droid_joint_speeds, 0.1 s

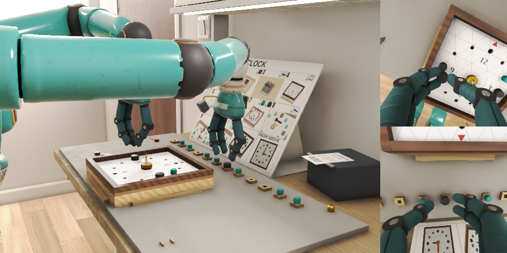R joints 110 32 -67 56 88 -90 -45, 633 -39 64, -1 8 -100, -3 100 9, 31, tips 0 -25 146, 12 23 146, -12 23 147. L joints 124 51 -86 110 -78 84 17, 437 59 97, -3 6 -100, 38 -92 -7, 9, tips 0 13 145, 12 -13 147, -12 -12 147. Torso joints 380. Base. Camera 121 -825 337, 46 86 -22, 88 -47 -1

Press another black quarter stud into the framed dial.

[0.00, 0.00, 0.00, -0.02, -0.03, 0.03, 0.00, 0.75, 0.000, 0.000, 0.000, 0.000, 0.000, 0.000, 0.000, 0.000, 0.000, 0.12, -0.54, -0.12, 0.25, -0.13, -0.24, -0.23, 1.00, 0.000, 0.000, 0.000, 0.000, 0.000, 0.000, 0.000, 0.000, 0.000, -0.007, 0.000, 0.000, 0.00]
